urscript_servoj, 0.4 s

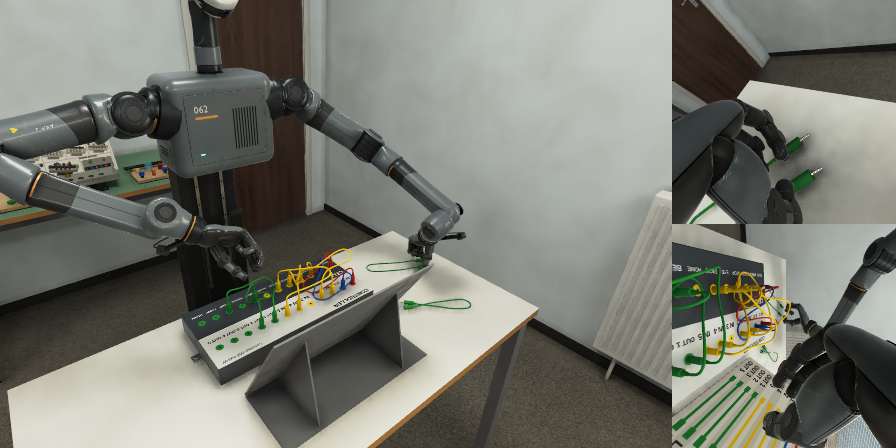R joints 17 90 -68 142 1 -5 -15, 382 -104 233, 70 24 -67, -33 94 0, 25, tips 17 26 123, 25 67 125, 6 67 124, -13 40 67. L joints 23 54 -34 54 -134 97 -34, 412 511 24, 0 0 -100, 87 -50 0, 8, tips 18 -29 107, 26 -64 108, 6 -44 74, -13 -40 66. Torso joints 800. Base. Camera 1104 -448 763, -68 57 -46, 63 77 2
servoj([0.2978, 1.5686, -1.1789, 2.4775, 0.0186, -0.0832, -0.2558]) # right
rq_move(189) # right
set_thumb([0.017, 0.026, 0.123]) # right
set_index([0.025, 0.067, 0.125]) # right
set_middle([0.006, 0.067, 0.124]) # right
set_ring([-0.013, 0.040, 0.067]) # right
servoj([0.4057, 0.9393, -0.6010, 0.9374, -2.3418, 1.6886, -0.5851]) # left
rq_move(233) # left
set_thumb([0.018, -0.029, 0.107]) # left
set_index([0.026, -0.064, 0.108]) # left
set_middle([0.006, -0.044, 0.074]) # left
set_ring([-0.013, -0.040, 0.066]) # left
set_torso([0.800])
set_base([0.000, 0.000, 0.0000])

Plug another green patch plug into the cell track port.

set_index([0.026, 0.068, 0.124]) # right
set_middle([0.006, 0.068, 0.124]) # right
servoj([0.4426, 0.8773, -0.6126, 0.8317, -2.3607, 1.6579, -0.5761]) # left
rq_move(223) # left
set_thumb([0.017, -0.026, 0.108]) # left
set_index([0.026, -0.066, 0.109]) # left
set_ring([-0.013, -0.040, 0.067]) # left
set_base([0.000, 0.000, -0.0003])
